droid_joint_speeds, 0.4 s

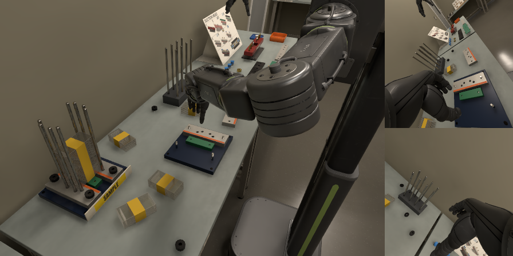R joints 2 113 2 131 81 -52 51, 435 -322 396, 0 0 -100, 100 0 0, 81, tips 13 -10 103, 18 89 104, 3 89 105, -11 90 102, -24 88 86. L joints 79 86 -104 130 90 -36 -29, 365 242 212, 3 0 -100, -43 90 -1, 41, tips 13 -13 104, 18 -66 105, 3 -67 105, -11 -68 102, -23 -70 92. Torso joints 903. Base. Camera 103 882 691, 33 -72 -61, -91 -42 1

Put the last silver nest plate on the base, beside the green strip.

[-0.01, 0.00, 0.00, 0.00, 0.00, 0.00, 0.00, 0.00, 0.000, 0.000, 0.000, 0.000, 0.000, 0.000, 0.000, 0.000, 0.000, 0.000, 0.000, 0.000, 0.000, 0.000, 0.000, -0.14, 0.39, -0.04, -0.09, -0.05, 0.22, 0.13, 0.46, 0.000, 0.000, 0.000, 0.000, 0.000, 0.000, 0.000, 0.000, 0.000, 0.000, 0.000, 0.000, 0.000, 0.000, 0.000, 0.000, 0.000, 0.000, 0.000]
